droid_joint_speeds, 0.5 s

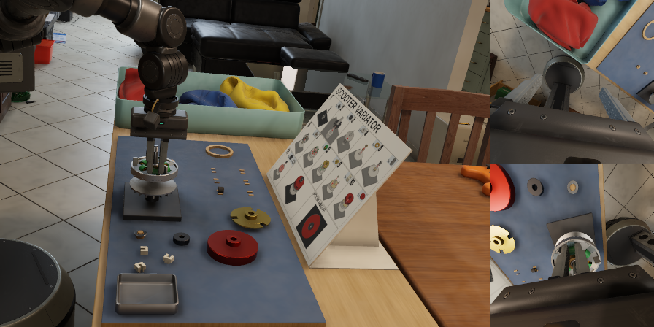R joints 16 117 -33 121 -64 15 45, 275 -593 118, 0 0 -100, -93 37 0, 12. L joints 150 -3 -113 103 -47 53 -156, 386 -28 324, 0 0 -100, 0 -100 0, 110. Torso joints 597. Base. Camera -190 -1580 623, 52 75 -40, 85 -52 13

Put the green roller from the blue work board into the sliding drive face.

[0.01, 0.00, -0.01, 0.01, 0.00, 0.00, 0.00, 0.75, 0.00, 0.00, 0.00, 0.00, 0.00, 0.00, 0.00, 0.00, 0.000, 0.000, 0.000, 0.000]
